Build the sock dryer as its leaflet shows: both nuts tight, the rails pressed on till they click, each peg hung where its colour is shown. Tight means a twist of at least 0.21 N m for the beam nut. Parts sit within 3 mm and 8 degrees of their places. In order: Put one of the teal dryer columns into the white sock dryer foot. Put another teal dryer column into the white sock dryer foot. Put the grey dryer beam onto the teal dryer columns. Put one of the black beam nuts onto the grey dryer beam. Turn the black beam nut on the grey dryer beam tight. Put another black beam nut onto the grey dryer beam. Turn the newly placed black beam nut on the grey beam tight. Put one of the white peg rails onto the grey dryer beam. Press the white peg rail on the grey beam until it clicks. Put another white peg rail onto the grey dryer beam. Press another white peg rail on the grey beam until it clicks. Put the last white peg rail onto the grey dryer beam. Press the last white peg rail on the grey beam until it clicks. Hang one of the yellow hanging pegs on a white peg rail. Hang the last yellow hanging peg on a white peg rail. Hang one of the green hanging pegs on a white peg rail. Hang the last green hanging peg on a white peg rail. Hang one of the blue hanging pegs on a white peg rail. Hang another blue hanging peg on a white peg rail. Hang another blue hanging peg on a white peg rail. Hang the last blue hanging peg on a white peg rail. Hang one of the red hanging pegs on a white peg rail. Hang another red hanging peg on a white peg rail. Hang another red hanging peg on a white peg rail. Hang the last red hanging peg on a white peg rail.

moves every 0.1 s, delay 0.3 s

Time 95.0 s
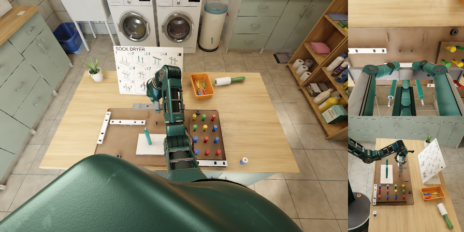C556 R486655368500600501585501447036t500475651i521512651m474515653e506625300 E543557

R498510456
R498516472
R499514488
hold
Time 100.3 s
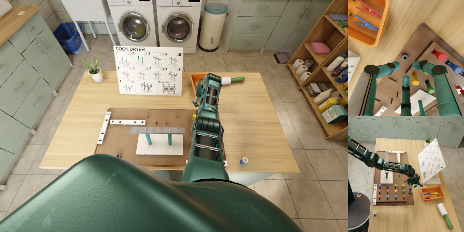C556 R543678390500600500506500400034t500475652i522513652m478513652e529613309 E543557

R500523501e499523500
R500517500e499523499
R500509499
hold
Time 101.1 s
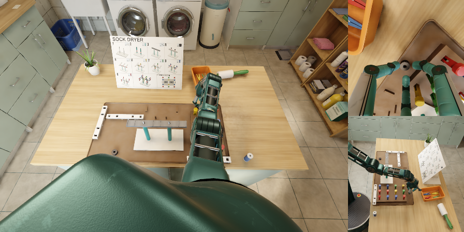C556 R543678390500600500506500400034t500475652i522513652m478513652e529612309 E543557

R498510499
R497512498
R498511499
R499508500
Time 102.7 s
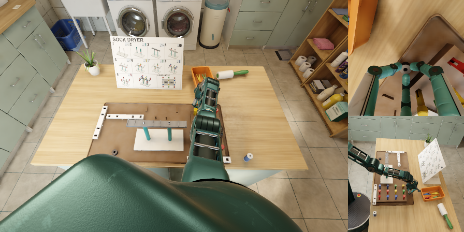C556 R542683390500600500506500400020t500481651i515509651m483510652e528611310 E543557

R478502495500490500500i498499499
R474502494500489500500i497498499
R473502494500488500500t500502499i496497498m502499500
R471503494499488500500t500503499i497498499m503498499
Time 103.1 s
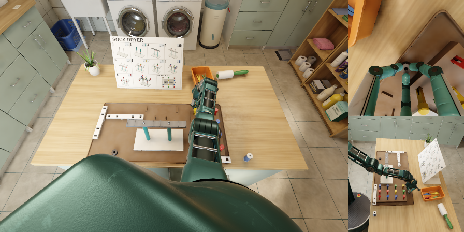C556 R537683389500600501515501401018t500483652i515509651m485509651e526615308 E543557

R470504492499488501500
R471504493499489501500
R477504494499491501500
R484504496499494501500t500499500i498499499m501500500
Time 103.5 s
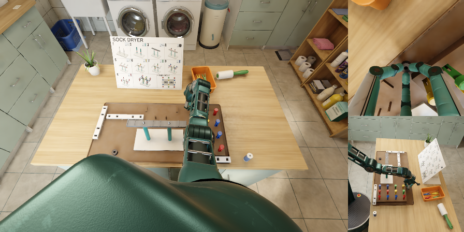C556 R526683387501600501532501405014t500485651i515508651m487507650e521619305 E543557

Rt500495501i502501500m496502501
R496504498t500490502i506504501m491505502
Rt500489502i508504502m490506502
Rt500492501i508505502
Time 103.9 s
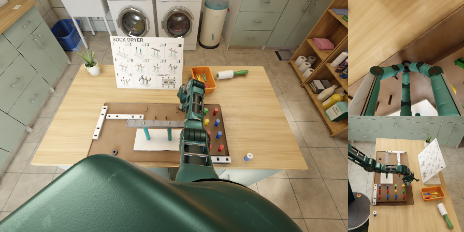C556 R520683386501600501540501408015t500485651i515509651m487507651e519620304 E543557

Ri506504501
hold
Ri499500500
hold
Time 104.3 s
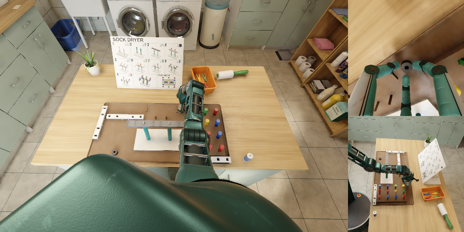C556 R520684385500600500540500408035t500474653i523513653m478513653e519621304 E543557

hold
R501501501500497500500
R503503502500495500500
R504504502500494500500
R504503502500495500500t500503500i497499500m503498500
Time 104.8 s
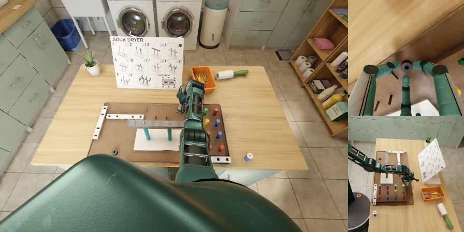C556 R520684385500600500540500408036t500474653i523513653m477513653e519621304 E543557

R502501501500496500500t500509500i493496500m508496500
R501501500t500502499i498499499m502499499
Rt500505498i493496497m506496497
R500500500i495497498m505497498
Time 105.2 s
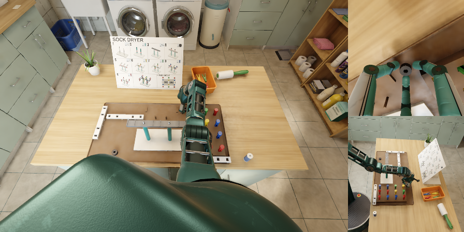C556 R521685386500600500547500412033t500475653i522512653m479512653e520618306 E543557

R500496500i496498499m504498499
R500493500
hold
R500498500
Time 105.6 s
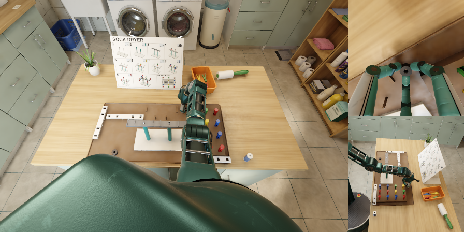C556 R521685386500600500548500412024t500479652i517510652m483510652e521618306 E543557

hold
R500499500
hold
hold
hold
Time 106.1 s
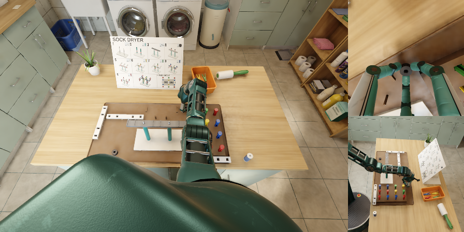C556 R521683386500600500548500412024t500479652i517510652m482510652e521618306 E543557

R500496500m504498498e499497499
R500488500e499489499
R500479500i496498498e499482499
R500473500e499480499
R500476499e499481499
R500479500t500503499e500481499
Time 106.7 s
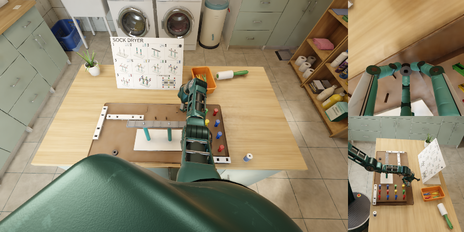C556 R521683386500600500548500412024t500479652i518510652m483510652e521617305 E543557

R500482500e500481500
R500482500e500481500
R500482500e500480500
R500485500e500479500
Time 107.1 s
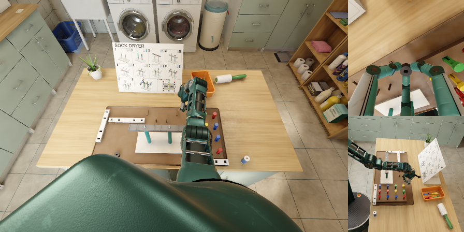C556 R521681386500600500548500412024t500479652i517510651m483510652e521617306 E543557

R500492500e500485500
Re500493500
R500500500
hold
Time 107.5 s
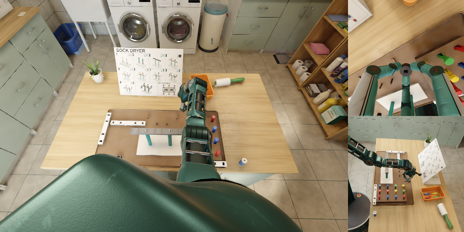C556 R521682386500600500548500412024t500479652i517510651m483510652e521618306 E543557

hold
R505495496500499500500
R513490491500497500500
R527484485500494500500
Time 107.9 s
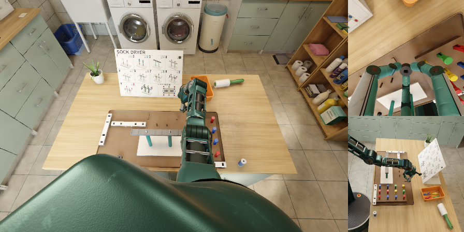C556 R521684386500600500548500412024t500479652i517510651m483510652e521618306 E543557

R541478480500492500500
R549474476500490500500
R551472473500489500500
R552470471499489500500
